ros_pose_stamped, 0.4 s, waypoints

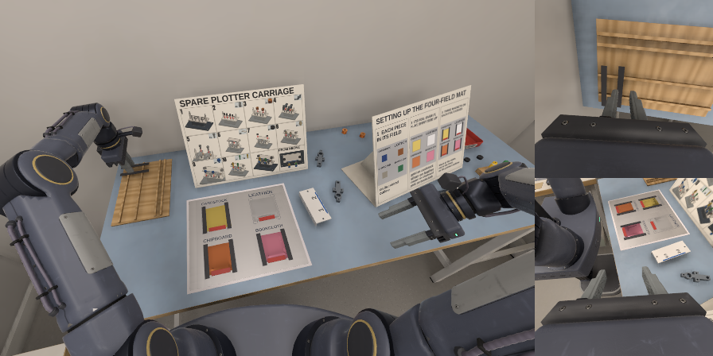R 295 -305 170, -1 73 -68, 100 0 -1, 65. L 632 446 63, 12 1 -99, -98 -17 -12, 20. Base. Head -3 50. Camera 50 -4 665, 64 -3 -77, -5 -100 0
right_pose: {position: {x: 0.2947, y: -0.3052, z: 0.1700}, orientation: {x: -0.650, y: -0.647, z: -0.280, w: 0.285}}
right_gripper: {position: 0.0647}
left_pose: {position: {x: 0.6323, y: 0.4460, z: 0.0634}, orientation: {x: -0.763, y: 0.643, z: -0.042, w: 0.042}}
left_gripper: {position: 0.0201}
base: {forward: 0.0000, left: 0.0000, turn_left: 0.000}
head: {pan: -0.054, tilt: 0.871}

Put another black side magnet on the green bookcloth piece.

right_pose: {position: {x: 0.2944, y: -0.3054, z: 0.1700}, orientation: {x: -0.649, y: -0.647, z: -0.280, w: 0.286}}
left_pose: {position: {x: 0.6397, y: 0.4558, z: 0.0471}, orientation: {x: -0.764, y: 0.643, z: -0.038, w: 0.046}}
base: {forward: 0.0001, left: 0.0001, turn_left: 0.000}
